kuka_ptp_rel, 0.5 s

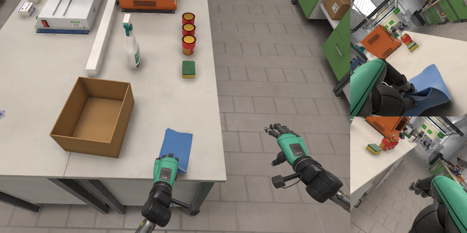R joints 19 68 -30 137 18 -57 59, 467 -197 152, 41 6 -91, 90 13 41, 96, tips 15 -12 123, 21 106 124, 4 106 125, -12 107 122, -28 104 102. L joints -14 30 -19 137 -11 -51 35, 421 136 69, 47 -7 -88, -87 13 -48, 0, tips 14 -38 126, 22 -51 126, 4 -52 126, -13 -47 121, -28 -49 109. Torso joints 324. Camera 142 138 832, 54 -1 -84, 2 -100 2

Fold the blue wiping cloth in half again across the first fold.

R: PTP_REL {A1 0.00, A2 -0.02, A3 -0.01, A4 0.10, A5 -0.07, A6 -0.11, A7 0.03}
L: PTP_REL {A1 20.03, A2 -3.73, A3 -1.85, A4 -5.07, A5 16.03, A6 -23.08, A7 -6.67}
